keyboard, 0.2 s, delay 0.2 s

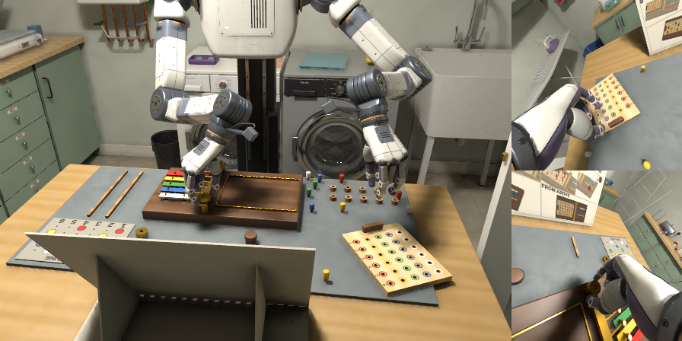R -137 556 894, 0 100 0, -81 1 -58, 19, tips 14 23 124, 17 70 125, 7 44 71, -10 41 64, -21 41 57. L 259 502 832, 0 100 1, -30 -1 95, 12, tips 11 -26 124, 21 -72 125, 6 -34 78, -12 -67 121, -18 -33 68. Base. Camera 1490, -1 48 88, 100 2 0

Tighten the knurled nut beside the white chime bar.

R> x15 thumb 2 4 0 index -1 -5 0 L> x1
